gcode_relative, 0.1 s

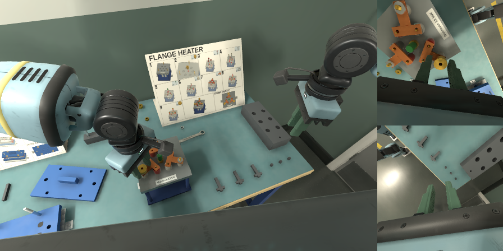R 379 -321 252, 0 -1 -100, 96 -29 0, 23. L 352 89 171, 0 0 -100, -82 58 0, 32. Base. Head -7 50. Camera 121 -9 613, 63 -8 -77, -12 -99 0

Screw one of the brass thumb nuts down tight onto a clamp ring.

T2 G91 G1 X0.0 Y0.0 Z0.0 A0.0 B0.0 C12.1 S32.1
